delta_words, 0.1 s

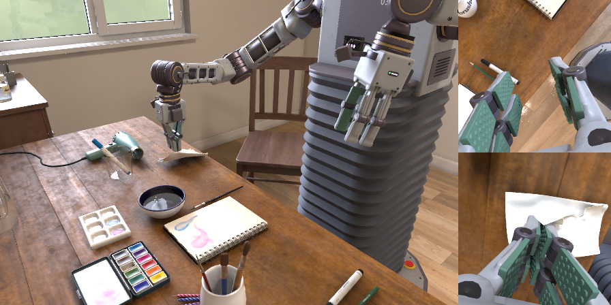R -186 458 998, 0 100 0, 84 0 55, 2. L 235 246 595, -26 97 -1, -4 0 100, 45. Camera 535, -1 44 90, 100 2 0

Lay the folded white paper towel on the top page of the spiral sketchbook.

R right 9 up 39 near 15 tipaway 0 close 2 L right 0 tipaway 0
